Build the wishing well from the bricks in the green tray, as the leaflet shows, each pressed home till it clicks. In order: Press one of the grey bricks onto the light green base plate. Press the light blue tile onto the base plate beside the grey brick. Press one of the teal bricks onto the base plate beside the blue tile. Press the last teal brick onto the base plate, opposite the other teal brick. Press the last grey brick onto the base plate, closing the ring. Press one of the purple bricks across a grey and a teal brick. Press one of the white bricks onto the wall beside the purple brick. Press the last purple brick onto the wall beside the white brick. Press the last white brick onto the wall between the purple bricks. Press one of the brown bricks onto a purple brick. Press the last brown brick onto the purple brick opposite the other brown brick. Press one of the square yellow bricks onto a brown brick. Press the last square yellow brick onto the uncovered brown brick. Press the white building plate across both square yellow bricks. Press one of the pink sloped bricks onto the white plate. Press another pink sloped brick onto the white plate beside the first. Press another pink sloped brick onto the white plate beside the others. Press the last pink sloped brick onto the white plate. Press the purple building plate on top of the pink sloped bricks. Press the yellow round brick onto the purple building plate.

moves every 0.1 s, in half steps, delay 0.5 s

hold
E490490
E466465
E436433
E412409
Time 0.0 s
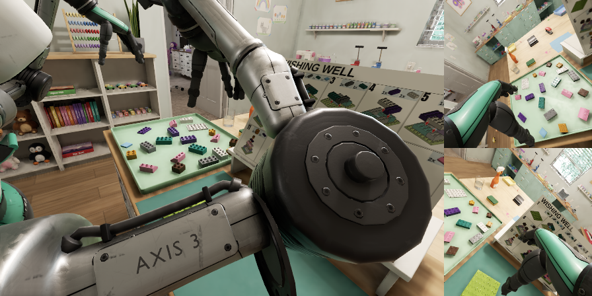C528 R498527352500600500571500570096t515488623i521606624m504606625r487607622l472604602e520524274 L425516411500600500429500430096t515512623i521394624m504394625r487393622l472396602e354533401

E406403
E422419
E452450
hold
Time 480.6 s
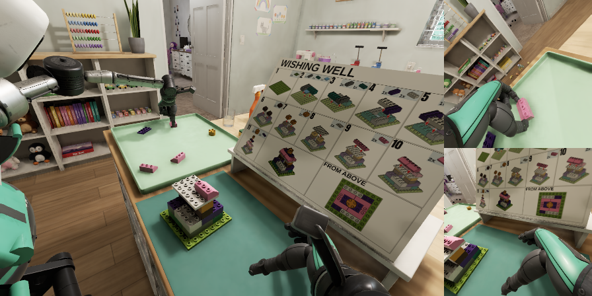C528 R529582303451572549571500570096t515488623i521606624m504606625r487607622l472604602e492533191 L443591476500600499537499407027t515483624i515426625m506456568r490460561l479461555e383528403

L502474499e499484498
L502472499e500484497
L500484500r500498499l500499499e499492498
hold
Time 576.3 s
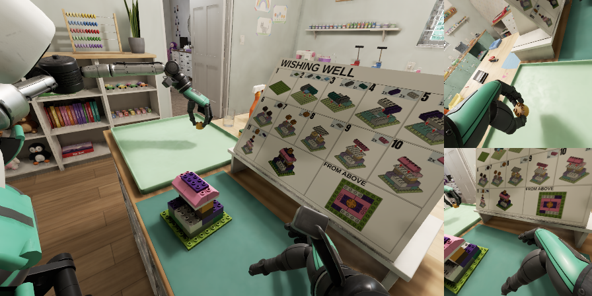C528 R529581303451572550571500570096t515488623i521606624m504606625r487607622l472604602e491534191 L480573428500600500402500518024t514474624i524436625m506434626r490457556l478458551e378527404

L478470426499536498500e489494499
L476470424499536498500e493492498
L475472426498536501500
L476474427498534501500
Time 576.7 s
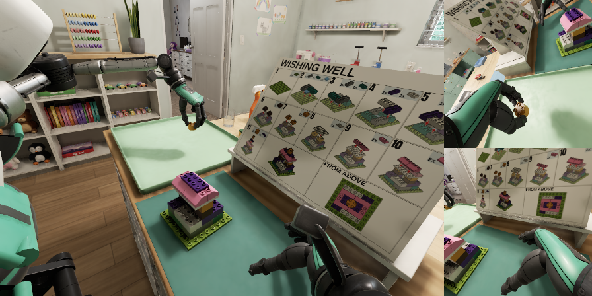C528 R529582303451572549571501570096t515488623i521606624m504606625r487607622l472604602e492534191 L475567412500600501409500542024t514474624i524436625m506434626r490457556l478458551e373526404

L477480429498534501500
L486478427498534501500
L495480422498532501500e522486498
L512486417498530501500e540482496
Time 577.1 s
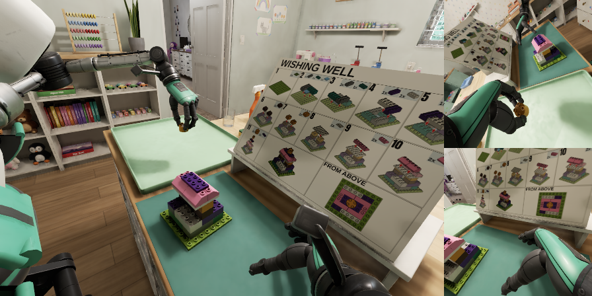C528 R529581303451572550571500570096t515488623i521606624m504606625r487607622l472604602e492533191 L470561396501600501423500564024t514474624i524436625m506435626r490457556l478458551e371524403

L529492417500526500500e555486495
L537494415500526500500e565486492
L537498415498526501500t504476492i497513496e568490490
L537498415498524501500e570492486
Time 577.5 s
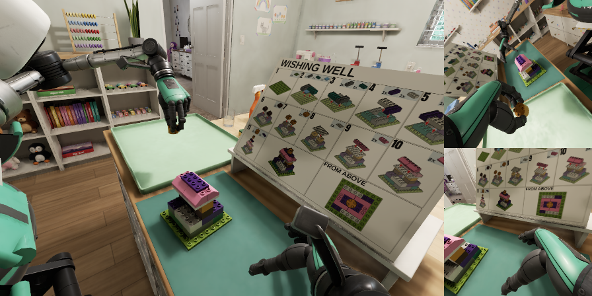C528 R529582303451572549571501570096t515488623i521606624m504606625r487607622l472604602e492533191 L466557383500600500439500579024t514474624i524436625m506435626r490457556l478458551e372524403

L537498415499524498500e574492481
L539498414499520498500e573492476
L543504418500514500500e570494473
L543506428e562494472
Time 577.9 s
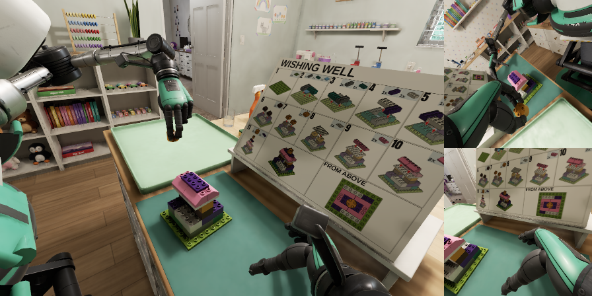C528 R529582303451572549571500570096t515488623i521606624m504606625r487607622l472604602e492533191 L471555363499600500459499591024t514474624i524436625m506435626r490457556l478458551e386520401

L537508443e547496476
L526514462499500498500e532500483
L517520476
L510518490
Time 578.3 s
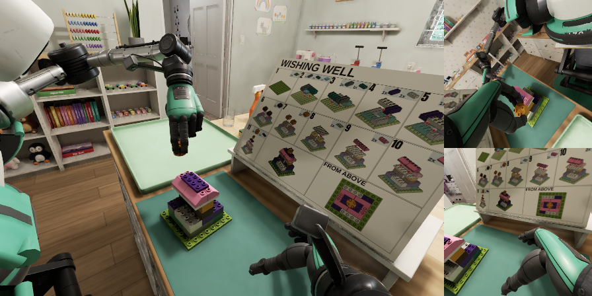C528 R529582303451572549571500570096t515488623i521606624m504606625r487607622l472604602e492534191 L480555344499600500474500597024t516474624i523435626m506435626r490457556l478458551e402518396

L505516496t501476493
hold
hold
hold
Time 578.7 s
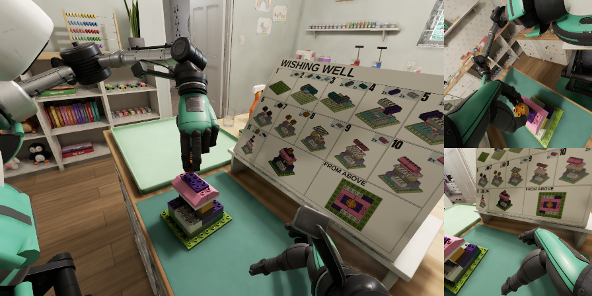C528 R529582303451572549571500570096t515488623i521606624m504606625r487607622l472604602e492533191 L487557334499600500476499597024t516474624i523435626m506435626r490457556l478458551e409518392

L500500500
L500502500500502497500
L500504500502504496500
L497502500502504496500
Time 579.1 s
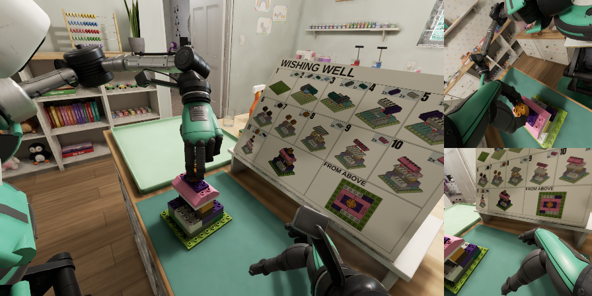C528 R529582303451572549571501570096t515488623i521606624m504606625r487607622l472604602e492533191 L488561332499600500476500597024t515474624i523435626m506435626r490457556l478458551e411519392

L497502500
L500504500
L500506500
L500504500
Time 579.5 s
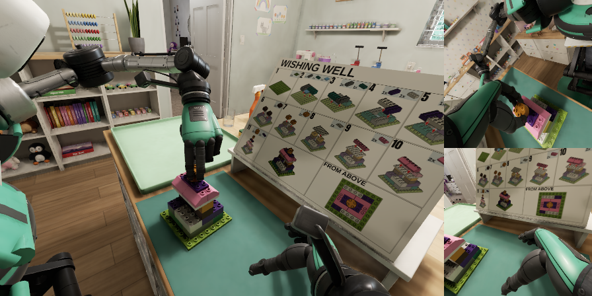C528 R529582303451572549571500570096t515488623i521606624m504606625r487607622l472604602e492533191 L488561332501600500477500597024t515474625i523436626m506435626r490457556l478458551e411519392

L500504500
hold
L498504501
L500500500
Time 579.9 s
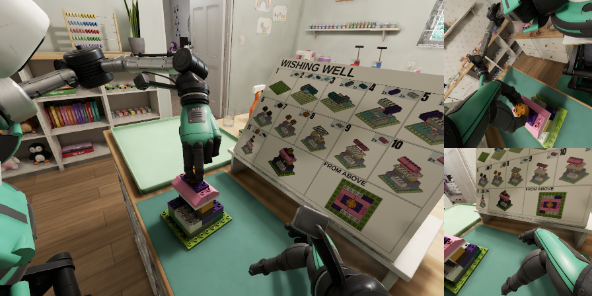C528 R529582303451572550571500570096t515488623i521606624m504606625r487607622l472604602e492533191 L488562332502600501478500598024t515474625i523436626m506435626r490457556l478458551e411520392

hold
hold
hold
hold
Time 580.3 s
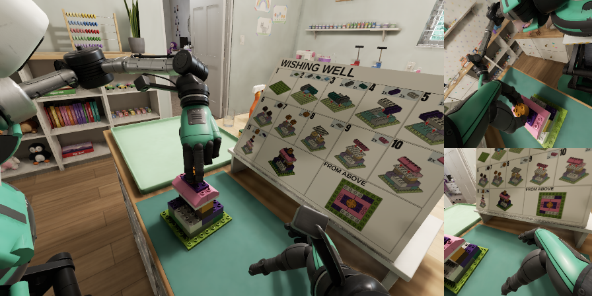C528 R529581303451572550571500570096t515488623i521606624m504606625r487607622l472604602e492533191 L488562332502600501478500598024t515474625i523436626m506435626r490457556l478458551e411520392

hold
Lt502467487i498518494m499516493
Lt503465485i498519493m499517492
hold
L500502500m500517492
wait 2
L500504500
L500510500500502500500
L500516500
L500518500
